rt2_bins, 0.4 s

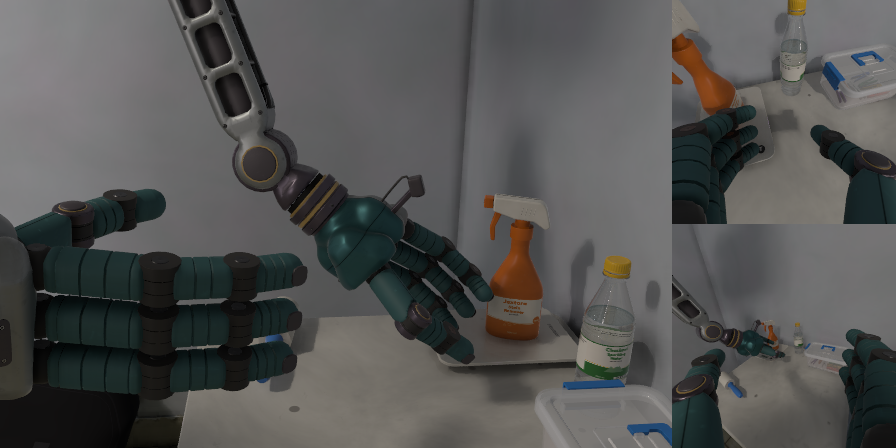R 645 -217 328, 85 53 -7, 52 -85 -10, 202, tips 0 -119 232, 37 116 235, 0 116 235, -37 116 235. L 962 73 96, 75 -21 -63, -28 -96 -1, 92, tips 0 61 232, 37 -59 235, 0 -59 234, -37 -59 234. Camera 716 -769 553, 8 94 -34, 100 -9 0

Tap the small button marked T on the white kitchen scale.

0 128 127 128 128 128 128 0 128 128 128 128 128 128 128 128 128 128 128 128 128 120 120 128 130 127 139 128 128 128 128 128 128 128 128 128 128 128 128
